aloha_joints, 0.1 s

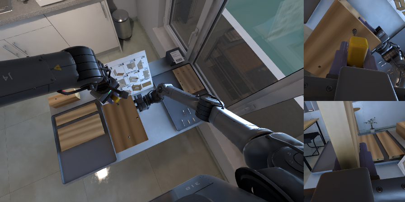R joints 35 13 -60 41 -51 53 -1, 467 38 207, 2 100 1, 100 -2 0, 20. L joints 122 8 -131 104 -48 22 -147, 465 56 416, 2 0 -100, 52 -86 1, 26. Torso joints 654. Base. Camera 209 -21 959, 30 -13 -94, -40 -92 0
[2.129, 0.147, -2.292, 1.813, -0.846, 0.384, -2.559, 0.27, 0.618, 0.235, -1.047, 0.713, -0.887, 0.924, -0.022, 0.21, 0.654, 0.000, 0.000, 0.000]

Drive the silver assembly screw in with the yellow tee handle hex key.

[2.123, 0.151, -2.290, 1.812, -0.844, 0.391, -2.554, 0.00, 0.635, 0.230, -1.071, 0.699, -0.893, 0.939, -0.018, 0.00, 0.653, 0.000, 0.000, 0.000]
